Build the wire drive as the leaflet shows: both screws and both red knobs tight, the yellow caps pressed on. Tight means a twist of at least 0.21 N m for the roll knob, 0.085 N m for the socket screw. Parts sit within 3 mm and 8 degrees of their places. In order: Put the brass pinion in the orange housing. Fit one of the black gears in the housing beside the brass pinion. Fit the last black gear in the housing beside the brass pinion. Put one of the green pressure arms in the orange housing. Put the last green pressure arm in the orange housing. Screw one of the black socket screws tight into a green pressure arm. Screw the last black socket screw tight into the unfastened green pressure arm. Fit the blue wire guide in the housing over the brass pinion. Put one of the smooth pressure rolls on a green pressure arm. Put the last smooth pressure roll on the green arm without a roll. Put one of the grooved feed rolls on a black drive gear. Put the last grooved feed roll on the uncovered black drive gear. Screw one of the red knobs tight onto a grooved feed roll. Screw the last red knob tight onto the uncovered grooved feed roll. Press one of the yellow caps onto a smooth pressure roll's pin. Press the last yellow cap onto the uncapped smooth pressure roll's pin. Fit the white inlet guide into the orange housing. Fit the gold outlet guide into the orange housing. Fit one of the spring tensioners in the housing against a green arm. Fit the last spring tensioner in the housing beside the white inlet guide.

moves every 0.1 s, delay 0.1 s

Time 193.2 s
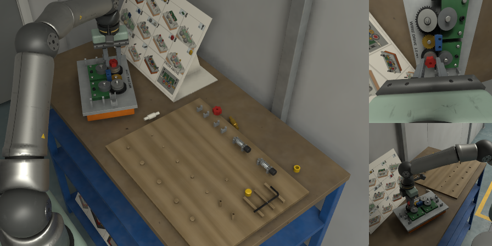C545 R442743559500600500403500475027e415664475

hold
hold
R500498500
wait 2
R500498500500500500510
R500498500500500500508
R500498500
hold
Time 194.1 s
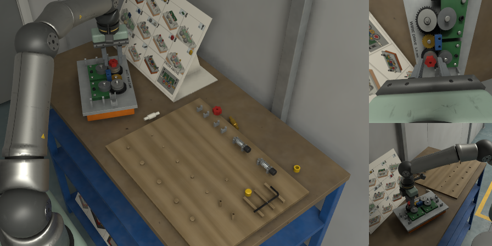C545 R442742559500600500403500475035e415664475

R500501500500487500500
R500500500500464500500
R500500500500448500500
R500500500500443500500
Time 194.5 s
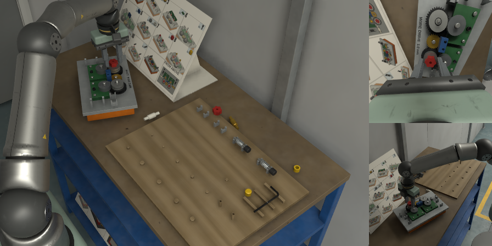C545 R442742559500600500418500443035e417663474

R500500500500442500500
R500500500500443500500
R500500500499443500500
R500500500499443501500
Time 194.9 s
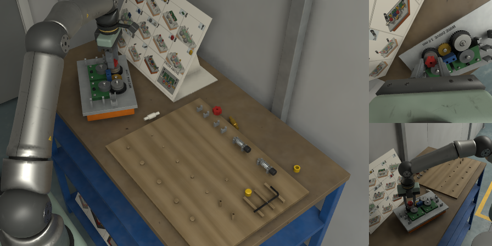C545 R442742559501600500502500400035e423662473

R500500500500443501500
R500500499500443500500
R499500499500443500500
R500500500500442501500
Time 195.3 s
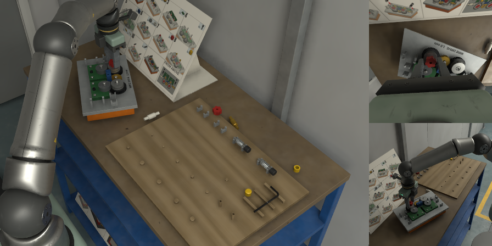C545 R442742559500600500570500429035e427662472

R501500500500443501500
R500500500500443500500
R500500500500442500500e507502499
R500500500500443500500
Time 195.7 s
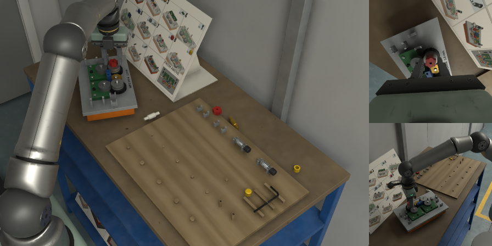C545 R442742559500600500600500508035e433662471

R500500501500443500500
R500500500500443500500
R500500500500443500500
R500500500500443500500
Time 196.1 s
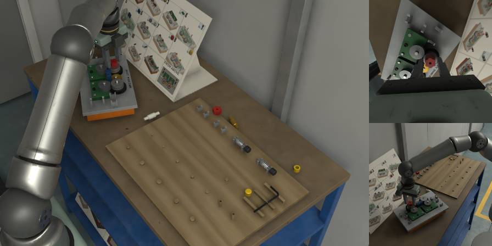C545 R442742559500600500549500587035e438664471

R500500500500443500500
R500500500500442500500
R500500500500443500500
R500500500500443500500
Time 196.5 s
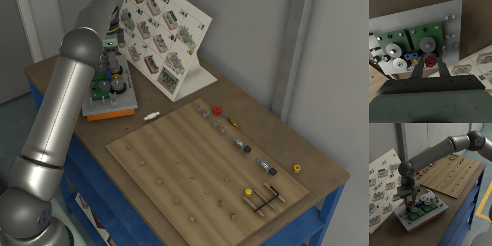C545 R442742559500600500464500593035e443665470

R500500500500443501500
R500501500499443501500
R501500500500456500481
R499500500500479500500
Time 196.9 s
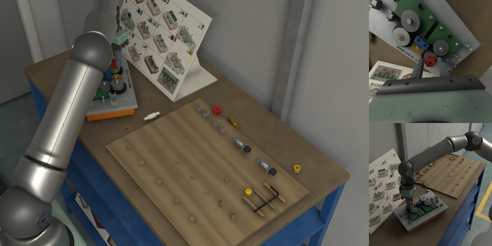C545 R442742559500600500408500540030e447668470

R500500500500494500500
R499500500
R499500500500514500500
R499500500500538500500
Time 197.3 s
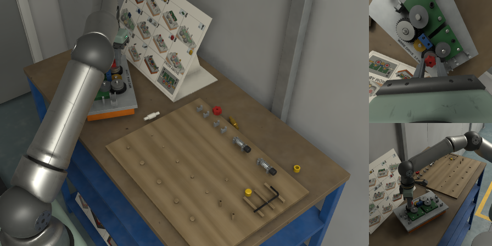C545 R442742559500600500409500543027e447668470

R499500500500554500500
R499500500500559500500
R499500500500559500500
R499500500500559499500
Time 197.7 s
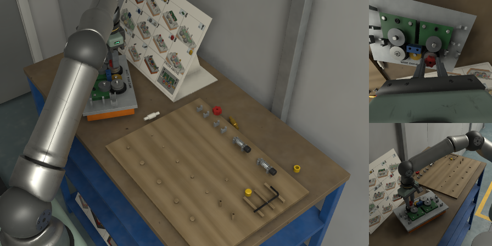C545 R442742559500600500472500596027e443665470

R499500500500560499500
R499500501500560500500
R499500501500559500500
R499500501500559500500
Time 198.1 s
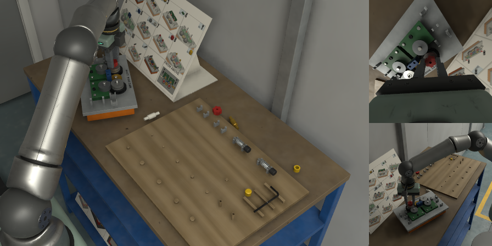C545 R442742558500600500549500587027e439664470

R499500501500560500500
R499500501500560500500
R499500502500559500500
R499500502500559500500
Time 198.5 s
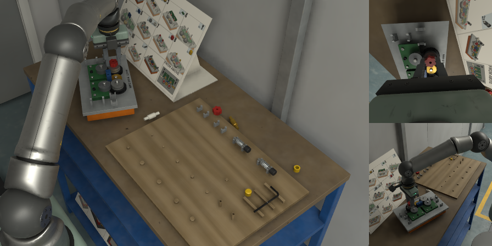C545 R442742558500600500599500516027e433662471

R500500502500560499500
R500500502500560499500
R500500502500560499500
R500500501500559499500
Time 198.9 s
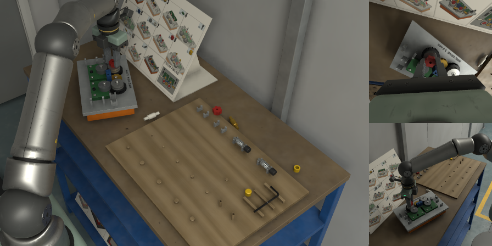C545 R442743558500600499574500433027e428662472

R500500501500559499500
R500500501500559499500
R501500501500559499500
R501499501500559499500
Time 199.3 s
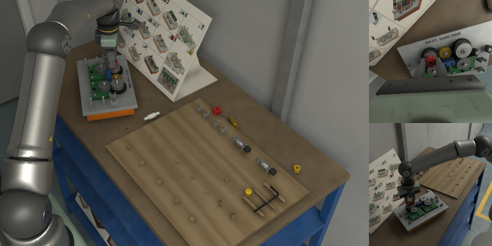C545 R442743559499600500483500402027e421662473

R501499500500559499500
R500499500499559499500
R500499500499560499500
R500499500499560499500
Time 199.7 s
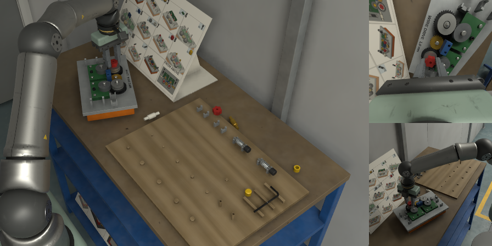C545 R442743559500600500412500453027e416664475

R500499500500546499500
R500499500500521500500
R500499500500505500500
hold
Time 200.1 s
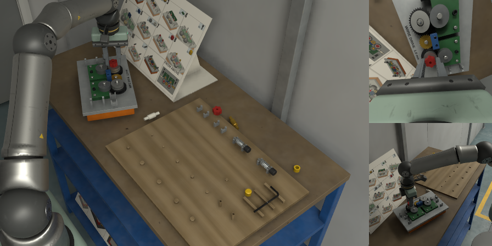C545 R442743559500600500400500493027e413665475

hold
R500499500500500500510
R500499500500500500508
hold
hold
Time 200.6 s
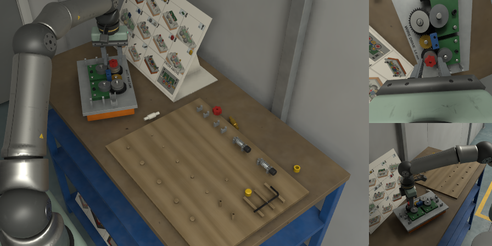C545 R442742559500600500400500493035e413665475

R500501500500486500500
R500501500500462500500
R500500499500447500500
R500500499500442500500
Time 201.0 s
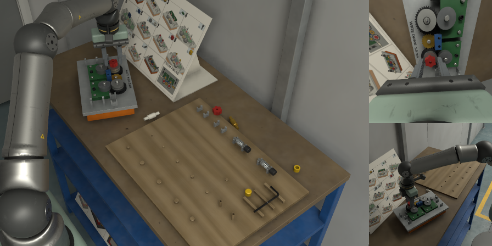C545 R442743559500600500406500467035e415664475

R500500500500441500500
R500500500500441501500
R500499500500441501500
R500500500500441500500
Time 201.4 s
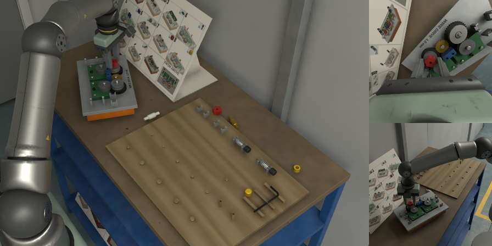C545 R442742559500600500477500403035e422662473

R500500500500441500500
R500500500499441500500
R501500500500441500500
R500501500500441501500
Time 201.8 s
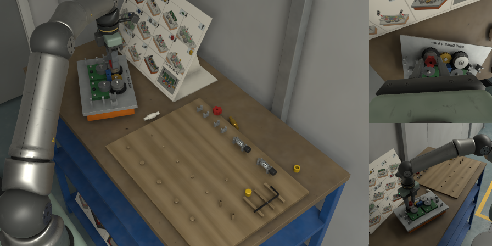C545 R442742559500600500562499422035e427662472

R500500500500441501500
R500500500500441500500
R500500500500441500500
R500500500500441500500
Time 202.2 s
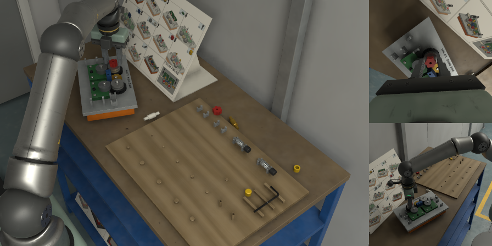C545 R442742559500600500599500489035e431662471

R500500500500441500500
R499500500500441500500
R500500500500441500500
R500500500500441500500
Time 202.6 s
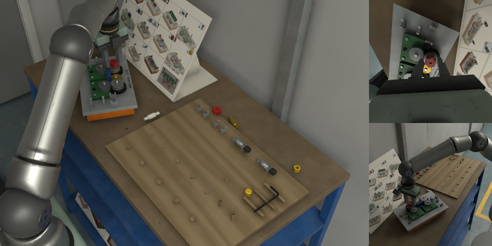C545 R442742559500600500562500578035e438663471

R500500500500441500500
R500500500499441500500
R500500500500441500500
R500500500500441501500
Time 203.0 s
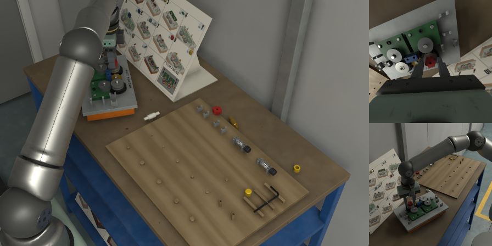C545 R442742559500600499477501597035e443666470

R500500500500442501500
R500501501500442500500
R500500500500454500481
R500500500500478500500
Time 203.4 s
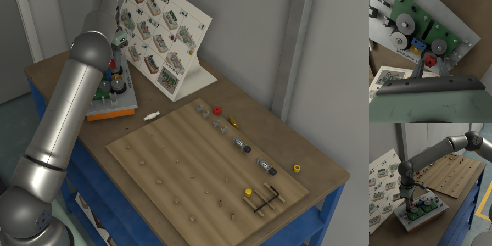C545 R442742559500600500415500553035e447668470

R499500500
hold
R499500500500513500500
R499500500500537500500
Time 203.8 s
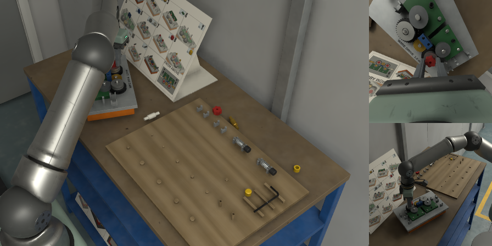C545 R442742559500600500407501538027e448668470

R499500500500554500500
R499500500500559500500
R499500500500559500500
R499500500500559500500
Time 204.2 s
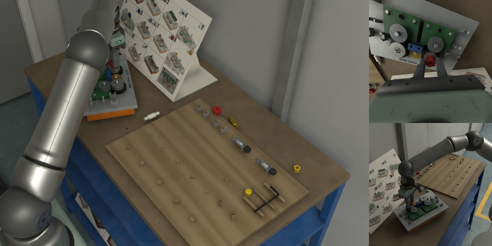C545 R442742559500600499462500592027e443666470

R499500500500559499500
R499500501500560499500
R499500501500560500500
R499500501500559500500
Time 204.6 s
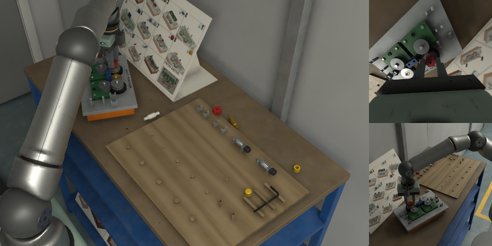C545 R442742558500600500549500587027e438663471

R499500501500559500500
R499500501500559499500
R499500501500559499500
R499500501500559499500
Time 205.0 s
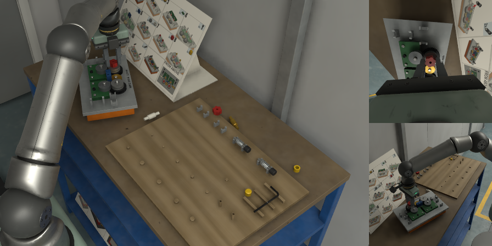C545 R442742558500600499596500527027e434663471

R500500501501559499500
R500500501501559499500
R500500501500559499500
R500500501500559499500
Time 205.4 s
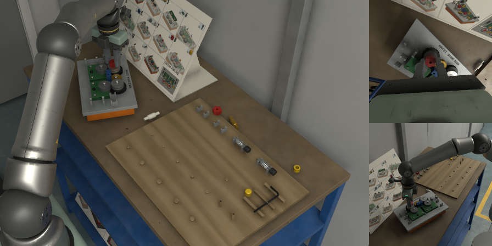C545 R442743558500600500574500433027e427662472

R500500501500560499500
R500499501500559499500
R500499501500559499500
R500499501500559499500
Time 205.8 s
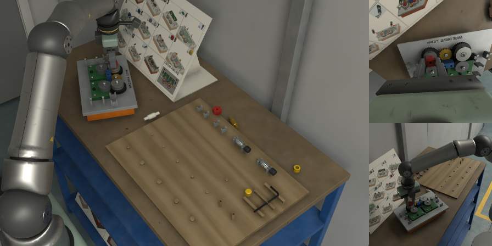C545 R442743559500600500505500400027e423662473

R500499500500559499500
R500499500500559500500
R500499500500559500500
R500499500500560500500
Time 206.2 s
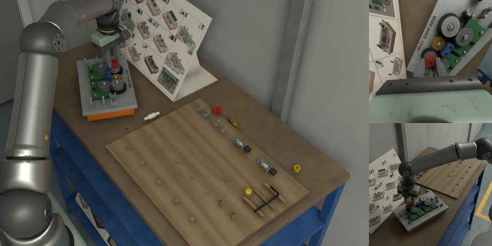C545 R442743559500600500418500443027e416663474

R500499500499546500500
R500499500499522500500
hold
hold
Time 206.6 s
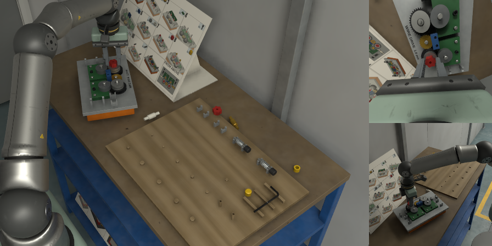C545 R442743559500600500400500493027e414665475

R500499500500499500510
R500499500500500500508
R500499500500500500500
hold
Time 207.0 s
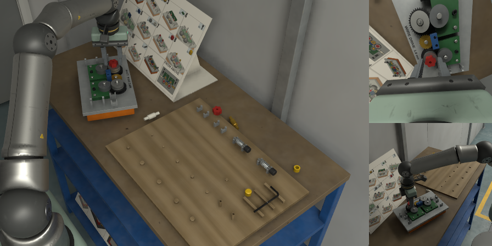C545 R442742559500600500400500493035e414664475

R500501500500496500500
R500500500500475500500
R500500500500453500500
R500500499500443500500
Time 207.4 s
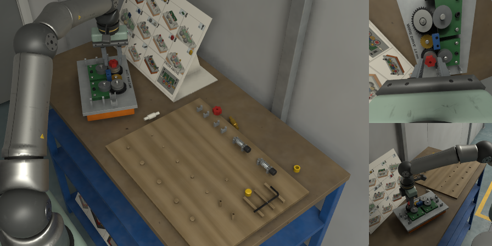C545 R442742559500600500406500467035e416664475

R500501499500441500500
R500500500500441500500
R500499501500441501500
R500499500499441501500
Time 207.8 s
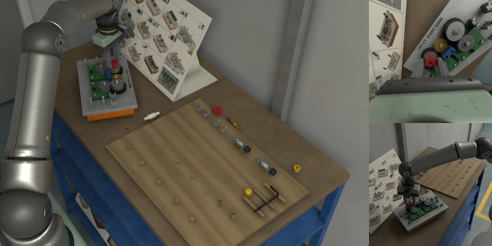C545 R442743559500600500456500410035e420662473

R501500500500441500500
R500501500500441500500
R500500500500441500500
R500500500500441501500
